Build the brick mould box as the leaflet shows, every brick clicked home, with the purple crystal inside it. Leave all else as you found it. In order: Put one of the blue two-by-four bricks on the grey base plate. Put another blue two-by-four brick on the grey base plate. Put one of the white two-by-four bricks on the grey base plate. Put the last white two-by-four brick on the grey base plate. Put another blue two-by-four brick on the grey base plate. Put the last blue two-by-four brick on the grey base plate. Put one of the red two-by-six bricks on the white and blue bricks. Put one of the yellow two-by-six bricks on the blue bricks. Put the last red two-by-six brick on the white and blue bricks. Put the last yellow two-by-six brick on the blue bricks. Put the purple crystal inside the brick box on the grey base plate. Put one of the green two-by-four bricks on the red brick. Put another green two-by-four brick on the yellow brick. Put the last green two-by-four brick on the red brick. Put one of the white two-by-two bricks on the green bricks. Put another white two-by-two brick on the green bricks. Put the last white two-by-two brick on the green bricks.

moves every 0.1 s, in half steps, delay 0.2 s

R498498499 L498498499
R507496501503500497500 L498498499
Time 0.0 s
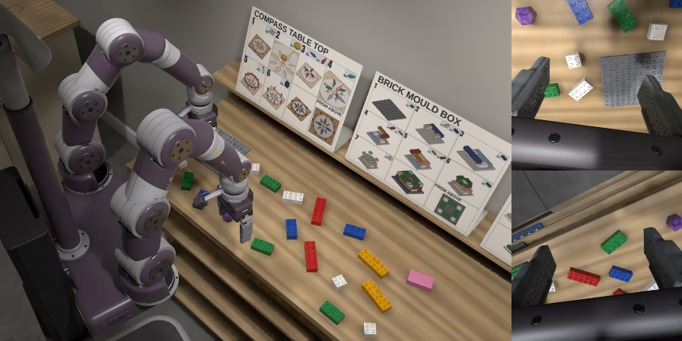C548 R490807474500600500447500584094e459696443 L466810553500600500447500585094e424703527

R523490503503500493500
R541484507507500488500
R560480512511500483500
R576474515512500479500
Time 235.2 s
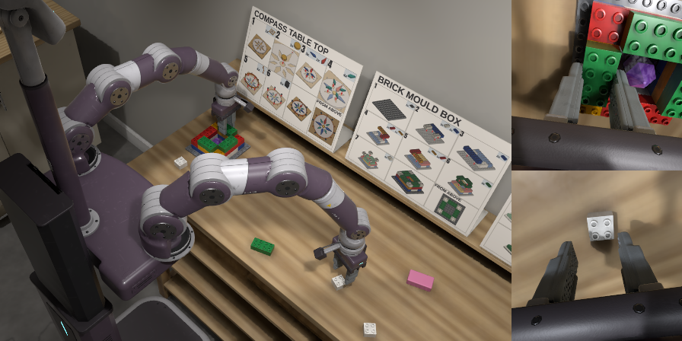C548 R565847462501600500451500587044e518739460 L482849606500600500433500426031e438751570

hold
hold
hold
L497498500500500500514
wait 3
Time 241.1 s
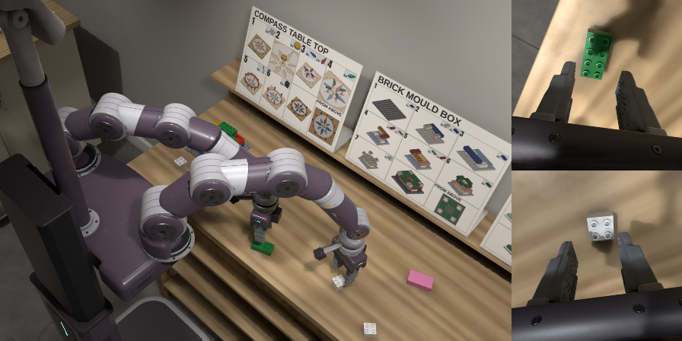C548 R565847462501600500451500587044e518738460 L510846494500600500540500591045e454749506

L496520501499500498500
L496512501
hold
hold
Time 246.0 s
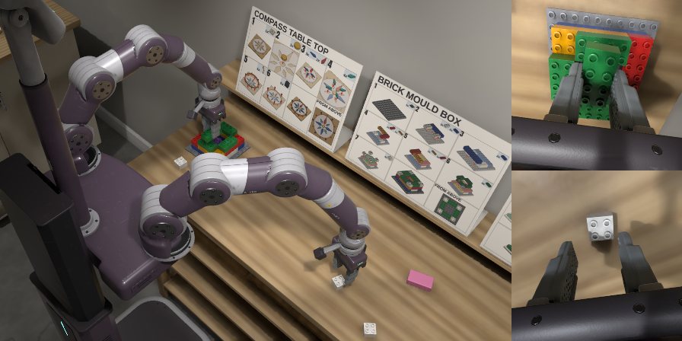C548 R565847462501600500451500587044e518738460 L469838592500600499429501571031e431730561

L486516541503498500500
L492524519
L496516505
L498506501
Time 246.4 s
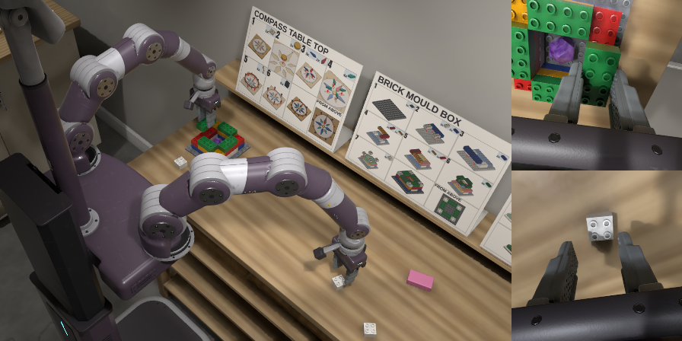C548 R565847462501600500451501587044e518739460 L465840604500600499426500567031e428734568

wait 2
L497498500
L498500501
hold
L498502504
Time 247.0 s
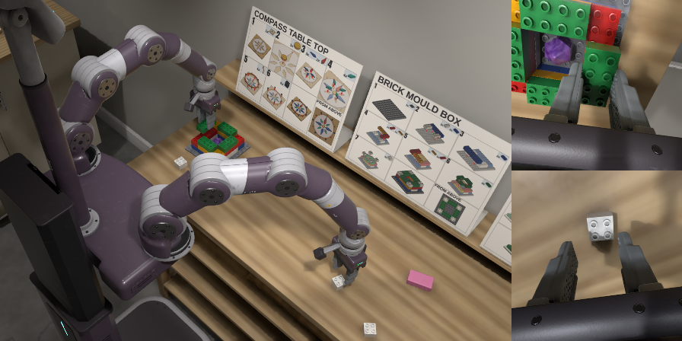C548 R565847462501600500451500587044e518738460 L465842604500600500426500567031e429736569

L497504502
L498506501
L497508500
L497510500
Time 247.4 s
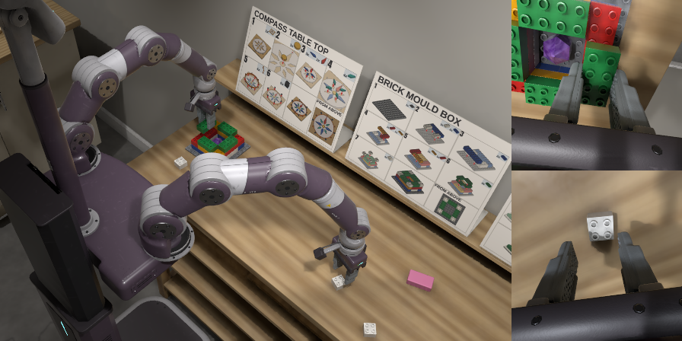C548 R565847462501600500451500587044e518739460 L465843605500600500426500567031e429737570

L497510500499500498500
L497510500
L498508501
L498506501
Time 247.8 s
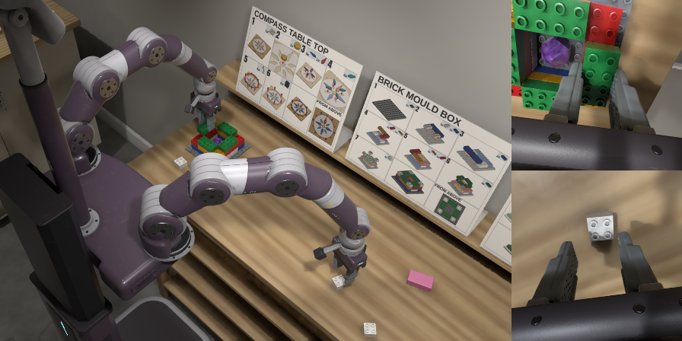C548 R565847462501600500451500587044e518738460 L465845605500600499426500567031e430739570

L498504501
hold
L497498500
hold
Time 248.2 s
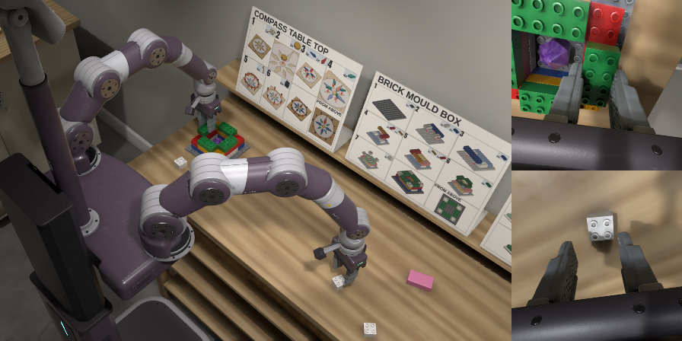C548 R565847462501600500451500587044e518738460 L465847605500600499426501567031e430740571

hold
L499500498
L498502497
L498502497
hold
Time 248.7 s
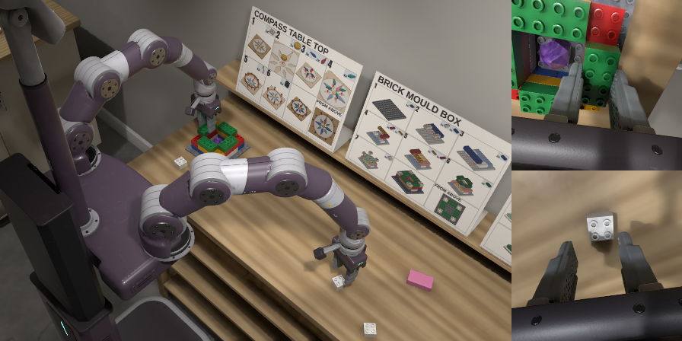C548 R565847462501600500451500587044e518739460 L465847605500600499426501567031e430740571

L497500500
L497502500
L497502500
L497504500
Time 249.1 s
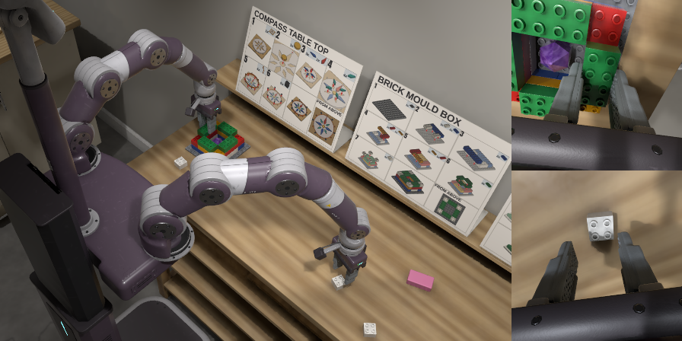C548 R565847462501600500451500587044e518738460 L465848605500600499426501567031e430740571

hold
hold
hold
L497504500
L497510500
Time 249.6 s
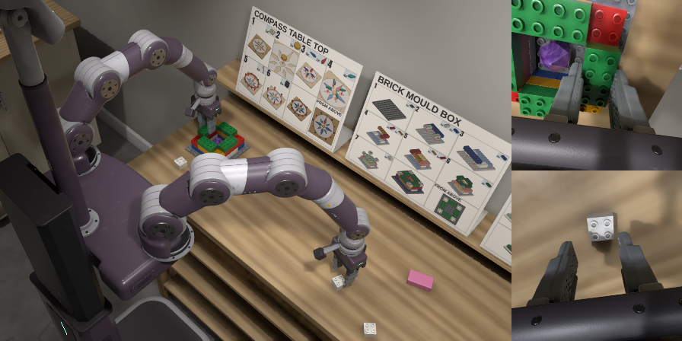C548 R565847462501600500451500587044e518739460 L465848605500600499426501567031e430741571

L497516500
L497518500
L497520500
hold
L497518500
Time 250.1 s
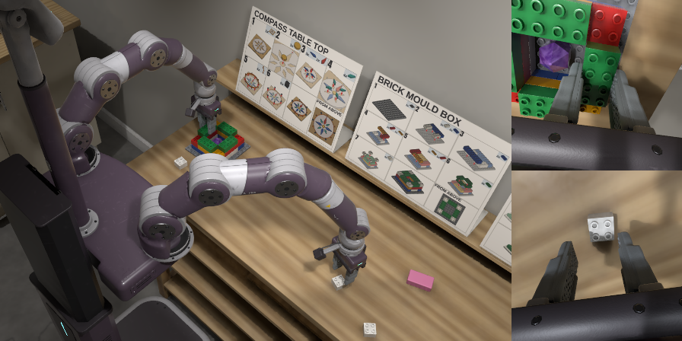C548 R565847462501600500451500587044e518739460 L465848605500600500426501567031e430741571

L496520498
hold
hold
L496522498
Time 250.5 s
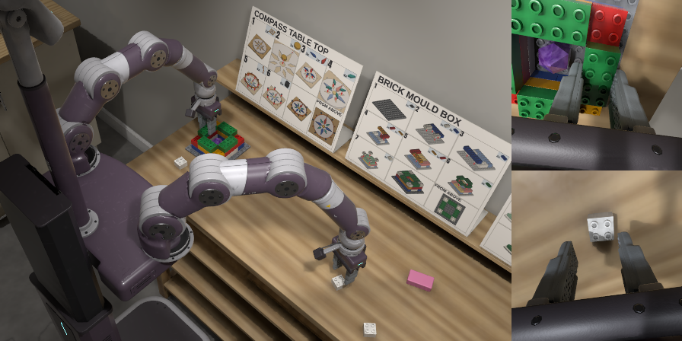C548 R565847462501600500451500587044e518739460 L465849605500600500426500567031e431742571

hold
hold
L498500501
L499500498
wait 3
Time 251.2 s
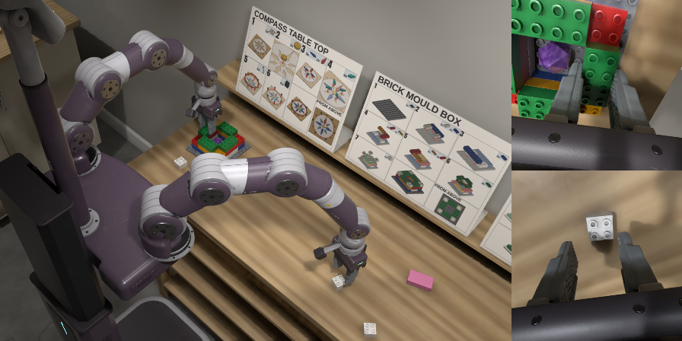C548 R566848463500600500451501587044e518739460 L466849605500600500426500567031e431741571

hold
L496500498
L496500498498500501514
L496500498498500501512
hold
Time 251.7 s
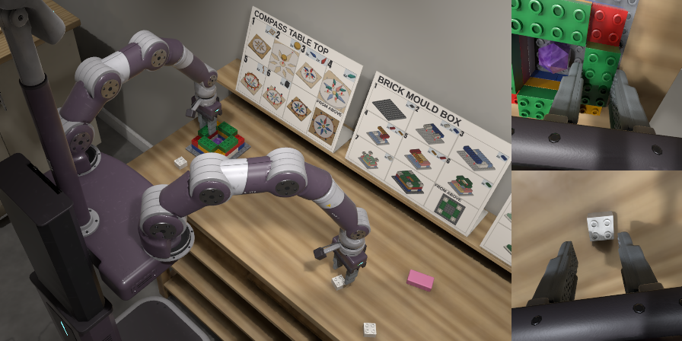C548 R565847462501600500451500587044e518738460 L466849605500600500426501567031e431741571

hold
hold
hold
L498494501
L497480500
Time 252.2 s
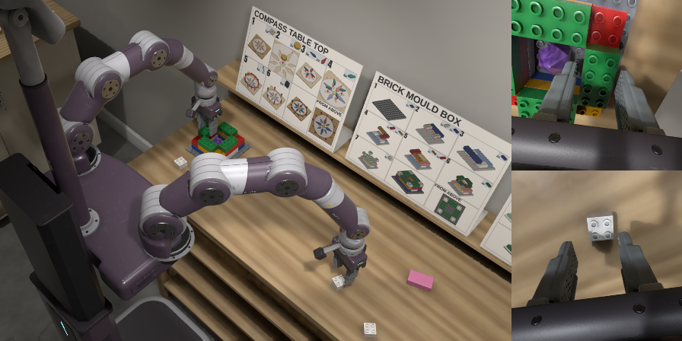C548 R565847462501600500451500587044e518738460 L465849604500600499426500567043e431741571

L495466496
L486454485502502499500
L471454469
L456472448500504500500
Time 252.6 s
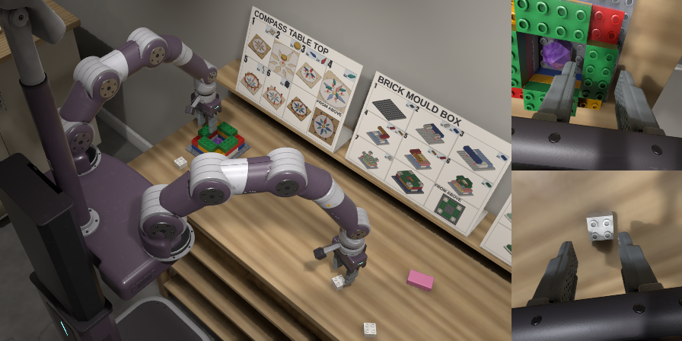C548 R565847462500600500451500587044e518738460 L465844604500600499426500567043e430739570

L443492435498508501500
L438502429498510501500
L438506429498510501500
L438514429498508501500
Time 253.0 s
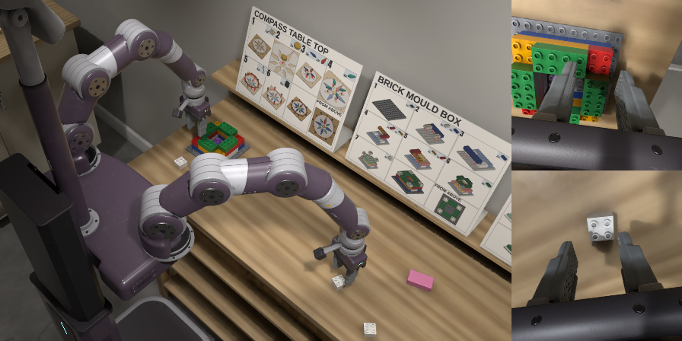C548 R565847462500600500451500587044e518739460 L456839592500600500429500570043e425728564

L445526434500508500500
L463542458500508500500
L482552483498506501500
L493546498
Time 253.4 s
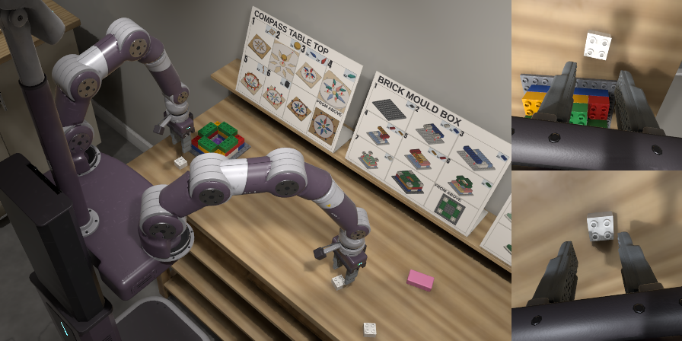C548 R565847462500600500451500587044e518739460 L445844578500600500433500575043e421723558

L498532501
L497516500
hold
hold
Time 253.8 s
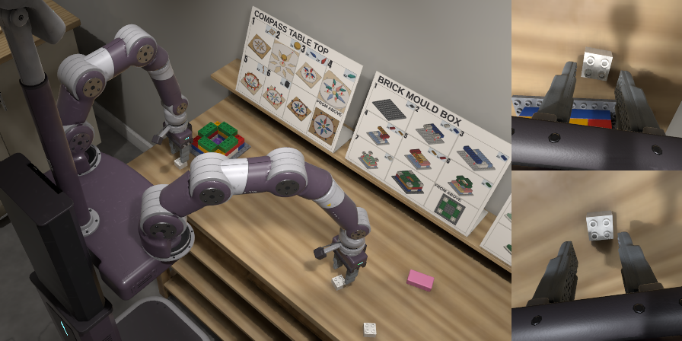C548 R565847463501600500451501587044e518739460 L444853577499600499435500576043e425730561

hold
L498504501500500500494
L498510501
L498514501
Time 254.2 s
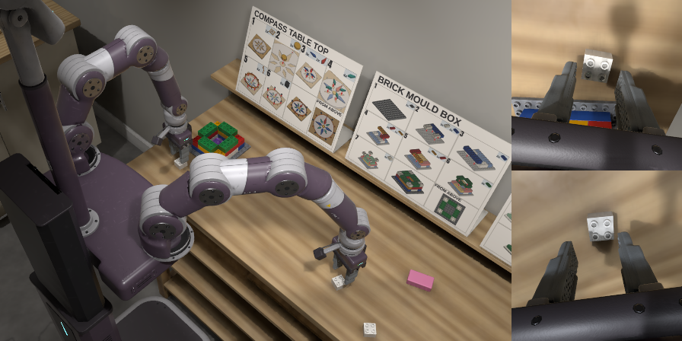C548 R565847462501600500451500587044e518739460 L444853577500600500435500576039e425730561

L497516502502500499500
L497514502
L498510501
hold
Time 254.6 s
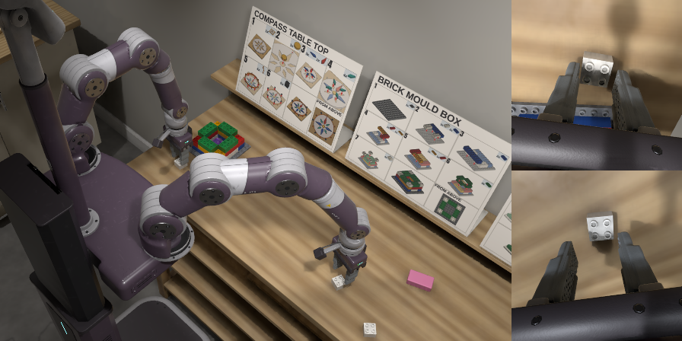C548 R565847462501600500451500587044e518739460 L444857577500600500435500576037e426733562

hold
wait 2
L498500497
hold
hold
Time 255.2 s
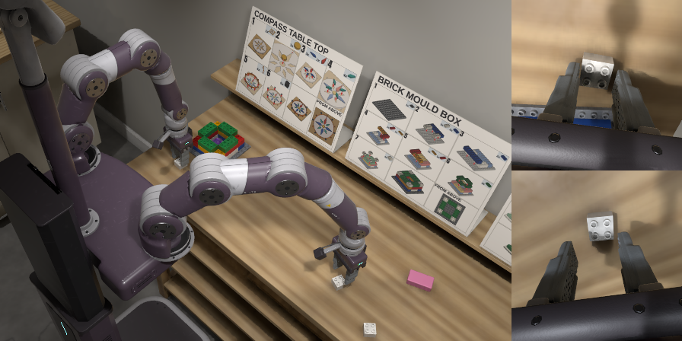C548 R565847462501600500451500587044e518739460 L444857577500600500435500576037e426734562

hold
L498500501500500500496
hold
L497500500500500500496
hold
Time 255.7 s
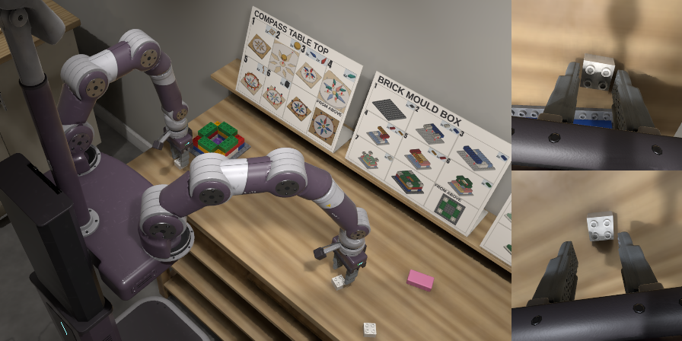C548 R565847462501600500451500587044e518739460 L444857577500600500435500576034e426734562

L497498500500500500496
hold
L497498500502500499496
hold
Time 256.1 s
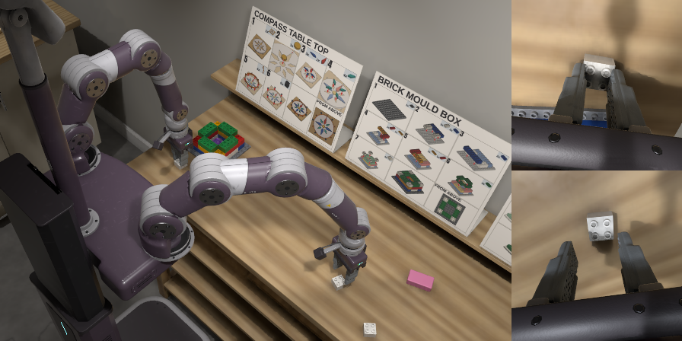C548 R565847462501600500451500587044e518739460 L444858577499600500435500576026e427734562

hold
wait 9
L498496501
L498490501
L497484500
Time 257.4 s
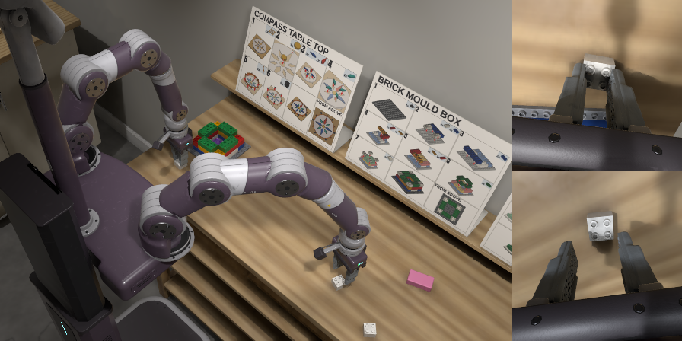C548 R565847462501600500451500587044e518739460 L444857577500600501435499576025e426734562

L497484500
L500488500
hold
L497500500
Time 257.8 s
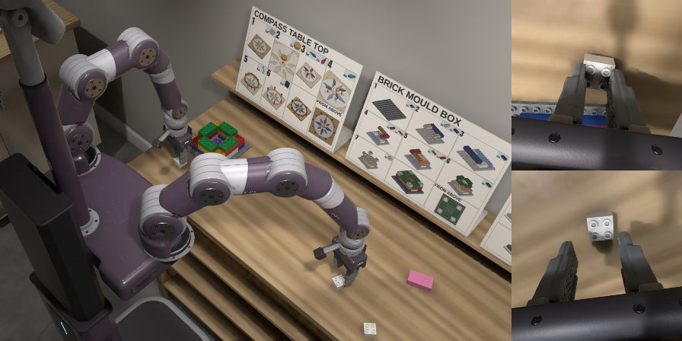C548 R565847462501600500451500587044e518739460 L444855577500600501435499576025e426732561

hold
L497496500
L497484500
L496472501
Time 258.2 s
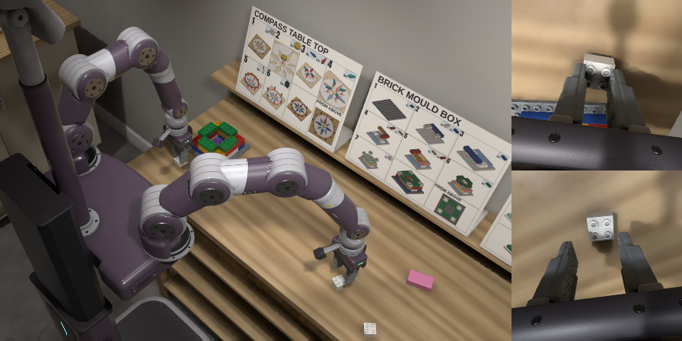C548 R565847462501600500451500587044e518739460 L444855577500600501435499576025e426732561

L496454501
L500440503
L508436514498498501500
L520442530498496501500
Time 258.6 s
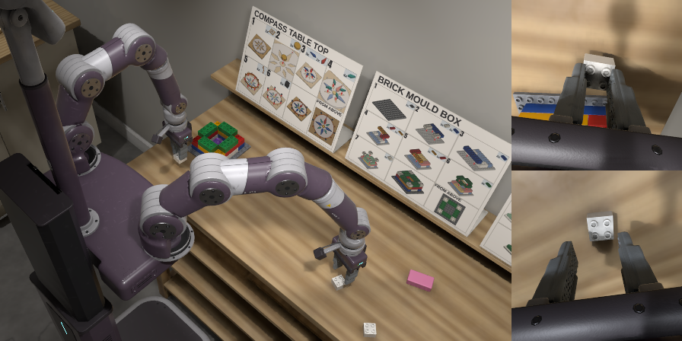C548 R565847462500600500451500587044e518739460 L444849577500600501435499576025e423727559

L535464546498494501500
L546486558498494501500
L551496564499494498500
L552498566500494497500
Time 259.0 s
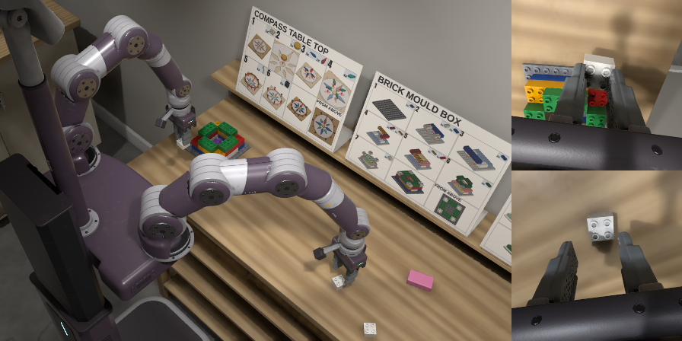C548 R565847462501600500451500587044e518739460 L448838583500600500433500574025e421721558

L550498565502494499500
L550496565502494499500
L548498564502494499500
L547500562502494499500
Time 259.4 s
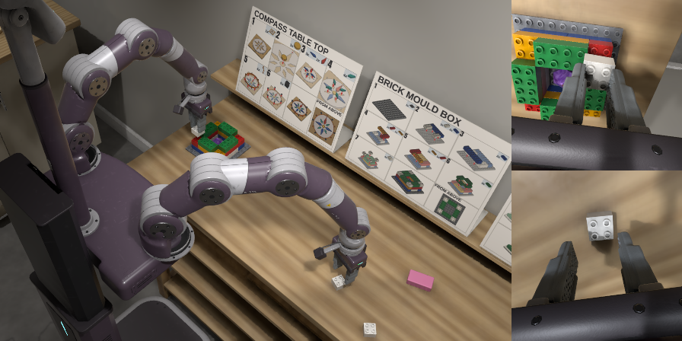C548 R565847462501600500451501587044e518739460 L460837597499600499429500571025e426728565

L541502554
L534504545500496497500
L523510530
L512514516502500499500
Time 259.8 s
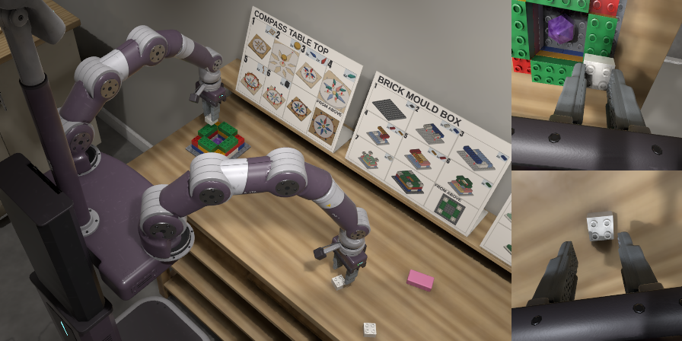C548 R565847462501600500451501587044e518738460 L470837610499600499427500568025e430738571

L504510505
hold
L497500500
hold
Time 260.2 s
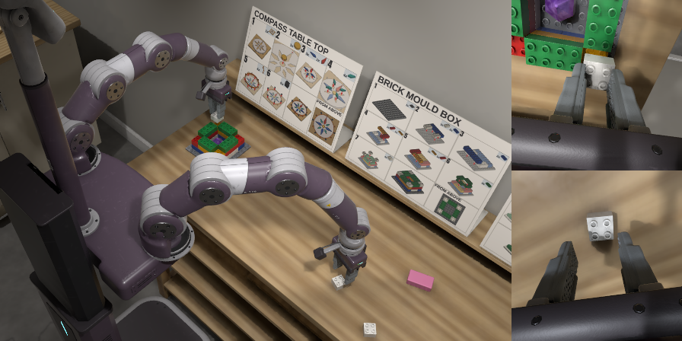C548 R565847462501600500451500587044e518738460 L474840615500600499426500567025e432744574

hold
hold
L498500497
L496502495
L498504497500498500500
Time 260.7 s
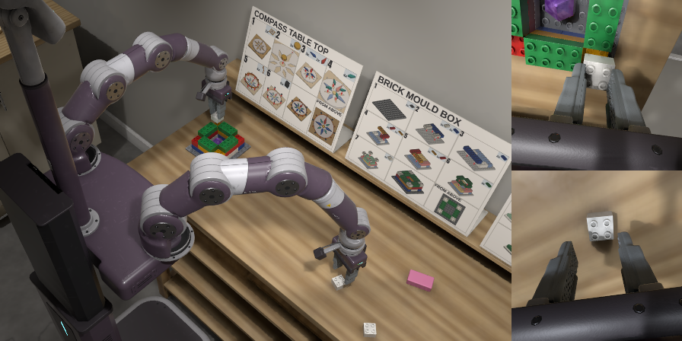C548 R565847462501600500451500587044e518738460 L474840615500600499426500567025e432744574

L496506498
L496508498
L496510498
L497510500
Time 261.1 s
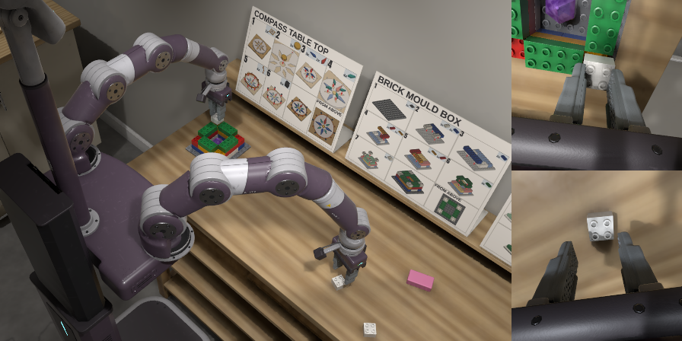C548 R565847462501600500451500587044e518738460 L473841614500600499426500567025e433745573

L497510500
L497508500
L499506498
L499504498
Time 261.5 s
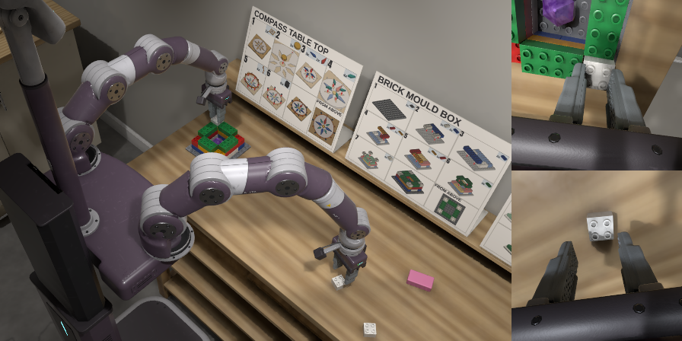C548 R565847462501600500451500587044e518738460 L473844614500600499426500567025e433746574

L497500500
hold
hold
hold
hold
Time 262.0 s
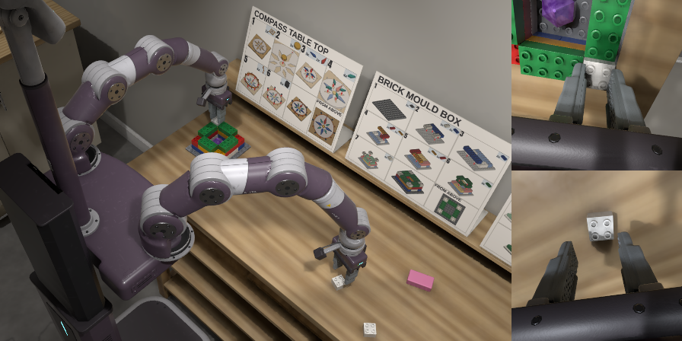C548 R565847462501600500451500587044e518738460 L473845614500600499426500567025e433747574

L497500500
hold
L497500500
L498500497
L496502498
L497502500
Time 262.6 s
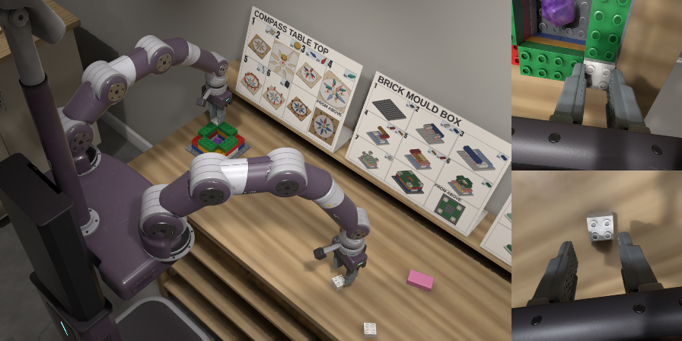C548 R565847462501600500451500587044e518738460 L474845614500600499426500567025e433747574

hold
L497500500500502500500
hold
hold
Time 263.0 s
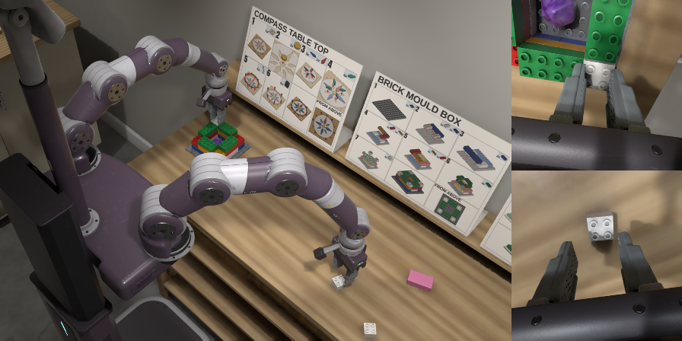C548 R565847462501600500451500587044e518738460 L474845613500600500426500567025e433748574

L497502500500500500515
L497502500500500500506
hold
hold
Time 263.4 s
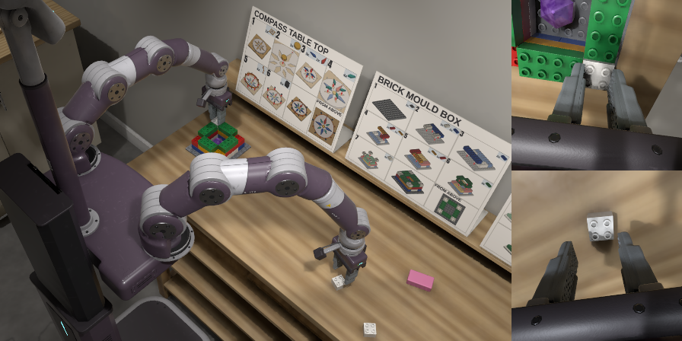C548 R565847462501600500451500587044e518738460 L474845614500600500426500567037e433748574

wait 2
L497500500
L497496500
L497492500
L497488500
L496488501
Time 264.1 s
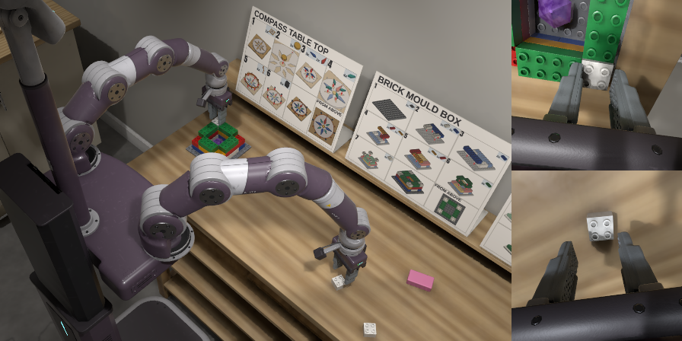C548 R565847462501600500451500587044e518739460 L474845613500600500426500567031e433748574

hold
hold
hold
L497498500499500498477
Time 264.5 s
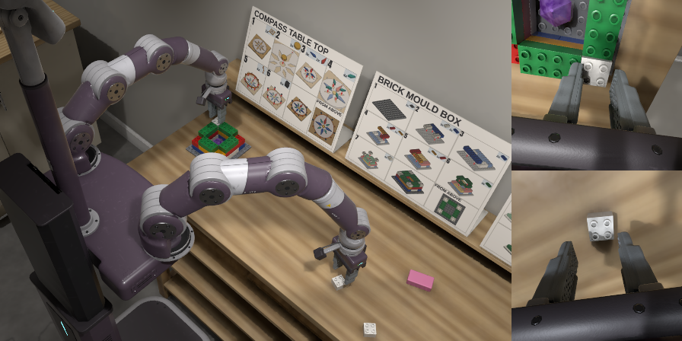C548 R565847462501600500451500587044e518738460 L473844614499600500426500567031e433746574

hold
L497498500
hold
hold
hold
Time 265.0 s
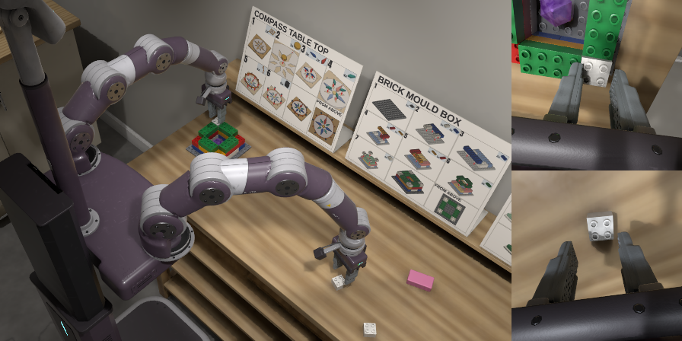C548 R565847462501600500451500587044e518738460 L473844614500600499426501567031e433746574

hold
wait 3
L499500498
L500500497
L500502497
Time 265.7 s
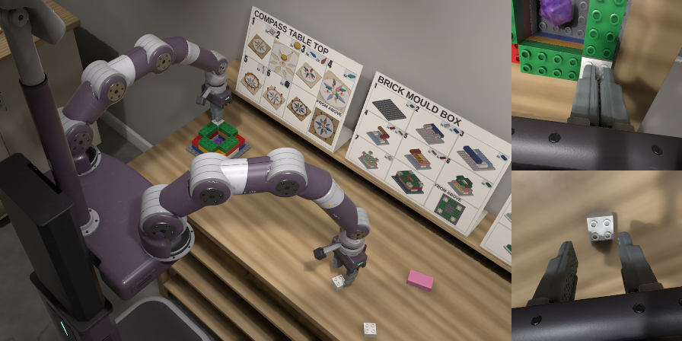C548 R565847462501600500451500587044e518738460 L473844614500600499426501567006e433746574

L499506498
hold
hold
hold
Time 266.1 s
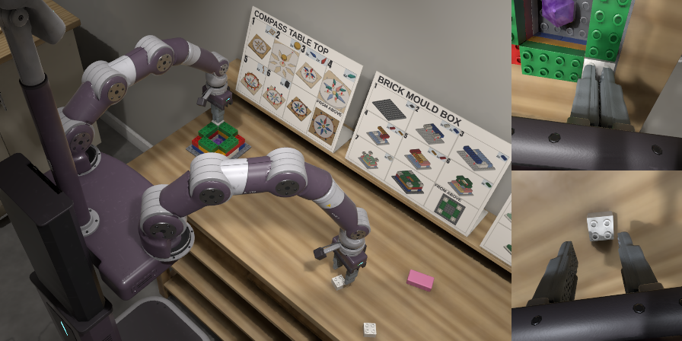C548 R565847462501600500451500587044e518738460 L474845613500600499426501567006e433747574

hold
hold
L496500498
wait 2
L494504499
L494508499
L496514498
L496516498
L496514498
